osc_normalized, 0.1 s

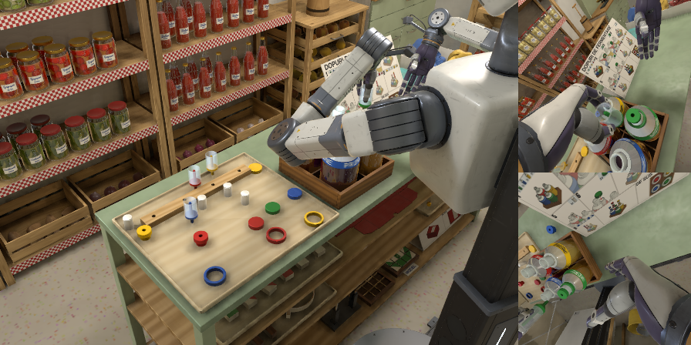R 576 -223 269, -58 75 -34, 37 -13 -92, 96, tips 15 -12 123, 21 106 124, 4 106 125, -13 107 122, -28 104 102. L 494 0 306, 0 -5 -100, -94 34 -1, 27, tips 16 -24 124, 25 -68 125, 7 -63 125, -10 -43 56, -22 -42 51. Base. Camera -549 753 963, 74 -30 -61, -37 -93 0

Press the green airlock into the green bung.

[0.000, 0.000, 0.000, 0.000, 0.000, 0.000, -1.00, 0.000, 0.000, 0.000, 0.000, 0.000, 0.000, 0.000, 0.000, 0.000, 0.000, 0.000, 0.000, 0.000, 0.000, 0.000, -0.006, -0.038, -0.046, 0.000, 0.000, 0.000, 0.75, 0.000, 0.000, 0.000, 0.000, 0.000, 0.000, 0.000, 0.000, 0.000, 0.000, 0.000, 0.000, 0.000, 0.000, 0.000, 0.000, 0.000, 0.000]
